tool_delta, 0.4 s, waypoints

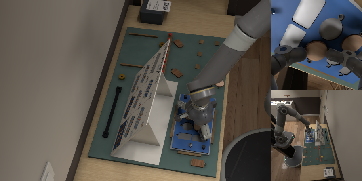R 190 1446 954, 5 99 10, -33 -8 94, 32, tips 0 -29 158, 30 126 156, 0 26 160, -30 126 155. Base. Camera 1487, -3 78 62, 100 4 0

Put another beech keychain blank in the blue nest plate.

R499501502500504500485t500505498i500502498m500492497r500500501 B500500500
